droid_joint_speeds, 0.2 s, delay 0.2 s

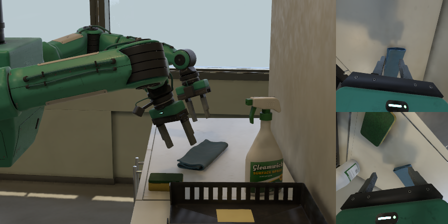R joints 102 -5 -104 91 79 -78 50, 544 163 101, 38 -2 -93, -69 66 -30, 90. L joints 110 72 -116 96 99 -63 -91, 613 468 104, 28 -19 -94, 88 -34 33, 40. Torso joints 504. Camera 555 -1434 574, -3 97 -23, 100 3 -1

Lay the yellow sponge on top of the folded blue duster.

[0.01, 0.21, 0.01, 0.33, -0.15, -0.03, 0.80, 0.18, 0.09, 0.21, 0.05, 0.09, -0.01, -0.17, -0.10, 0.64, 0.000]
